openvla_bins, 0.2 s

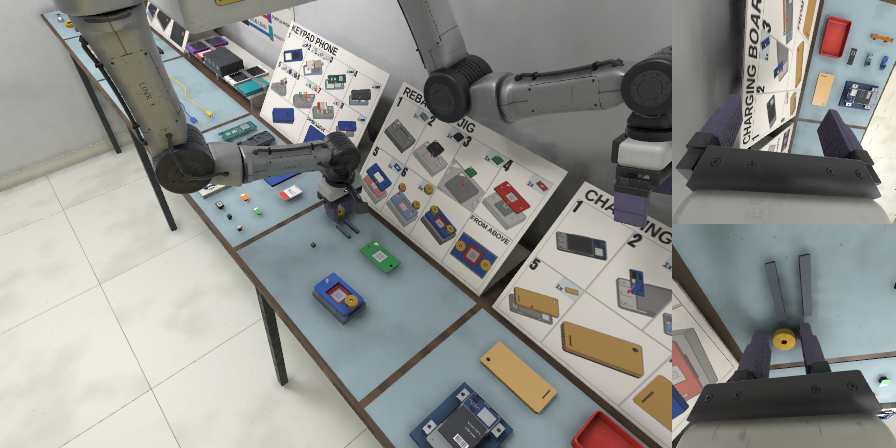R 9 -35 1033, 0 68 73, -78 45 -43, 38. L 455 -35 608, 23 85 47, -79 45 -42, 94. Base. Camera 747, 0 -69 -73

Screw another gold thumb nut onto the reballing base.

128 129 130 128 128 128 103 128 128 128 128 128 128 255 128 128 128
